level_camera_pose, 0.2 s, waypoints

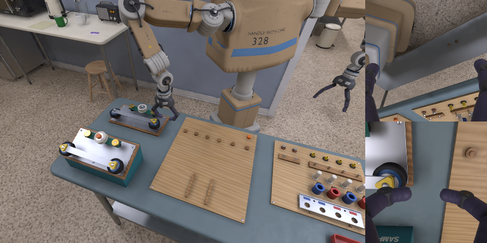R -79 671 682, 0 100 0, 93 0 -36, 34, tips 0 -26 130, 0 25 131. L 781 670 808, -19 97 -17, 66 0 -75, 126, tips 0 75 146, 0 -74 147. Base. Camera 1653, 0 71 70, 100 0 0
R480668420500600500593500464034t500500500i500500500 L695668452481597483566500425126t500500500i500500500 B500500500

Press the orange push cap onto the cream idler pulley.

R490668418500600500592500461034i500501500
